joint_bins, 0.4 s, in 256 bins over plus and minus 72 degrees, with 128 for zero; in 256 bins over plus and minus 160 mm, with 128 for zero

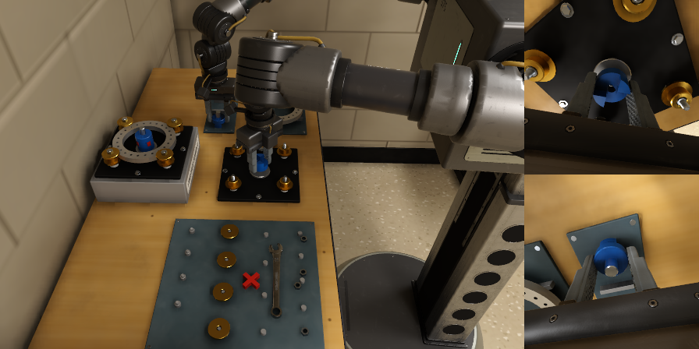R joints 91 18 -118 67 -65 11 -131, 620 -232 24, 0 0 -100, 100 3 0, 39. L joints 92 -7 -113 84 -67 4 141, 478 -30 36, 0 0 -100, -66 -75 0, 39. Torso joints 732. Base. Camera 399 752 727, 7 -73 -68, -100 -10 0

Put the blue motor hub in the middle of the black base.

128 128 128 128 128 128 128 0 127 128 128 127 128 127 128 67 128 128 128 128
